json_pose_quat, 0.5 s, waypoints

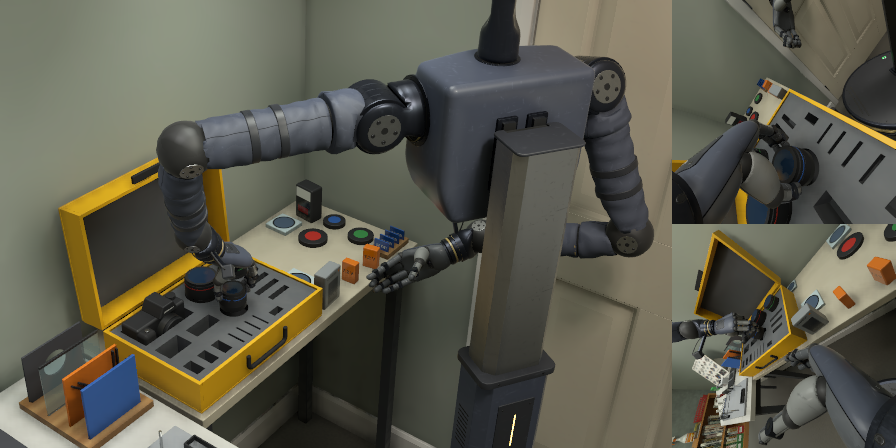R 174 113 161, -51 86 -9, 78 42 -46, 96, tips 15 -12 123, 21 106 124, 4 106 125, -13 107 122, -28 104 102. L 292 429 124, 20 7 -98, -30 95 1, 51, tips 15 -12 124, 23 -78 125, 6 -78 125, -10 -43 56, -22 -42 51. Base. Camera -1264 837 1290, 79 -32 -53, -36 -93 3
{"right": {"position": [0.174, 0.113, 0.161], "rotation": [0.649, -0.508, -0.535, -0.185], "gripper": 0.096, "thumb": [0.015, -0.012, 0.123], "index": [0.021, 0.106, 0.124], "middle": [0.004, 0.106, 0.125], "ring": [-0.013, 0.107, 0.122], "little": [-0.028, 0.104, 0.102]}, "left": {"position": [0.292, 0.429, 0.124], "rotation": [0.103, -0.152, 0.983, 0.019], "gripper": 0.051, "thumb": [0.015, -0.012, 0.124], "index": [0.023, -0.078, 0.125], "middle": [0.006, -0.078, 0.125], "ring": [-0.010, -0.043, 0.056], "little": [-0.022, -0.042, 0.051]}, "base": [0.000, 0.000, 0.000]}

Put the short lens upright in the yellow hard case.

{"right": {"position": [0.174, 0.112, 0.161]}, "left": {"position": [0.292, 0.427, 0.116], "rotation": [0.096, -0.152, 0.984, 0.018], "gripper": 0.036, "thumb": [0.017, -0.046, 0.117], "index": [0.022, -0.062, 0.122], "middle": [0.006, -0.061, 0.120], "ring": [-0.011, -0.043, 0.056], "little": [-0.021, -0.041, 0.052]}}
